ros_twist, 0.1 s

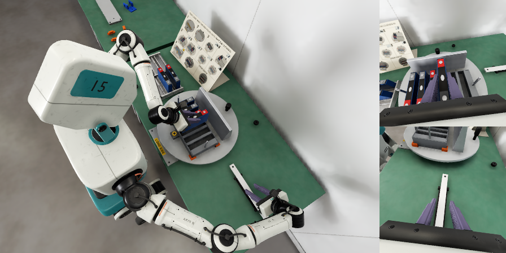R 495 -477 72, 7 57 -82, 99 -11 0, 44. L 448 -55 213, 71 -8 -70, -11 -99 0, 27. Base. Camera 105 -384 1096, 30 31 -90, 81 -59 6

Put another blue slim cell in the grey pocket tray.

right_twist: {linear: {x: 0.000, y: 0.000, z: 0.000}, angular: {x: 0.00, y: 0.00, z: 0.00}}
right_gripper: {position: 0.044}
left_twist: {linear: {x: 0.001, y: 0.000, z: -0.057}, angular: {x: 0.00, y: 0.00, z: 0.00}}
left_gripper: {position: 0.000}
cmd_vel: {linear: {x: 0.000, y: 0.000}, angular: {z: 0.00}}
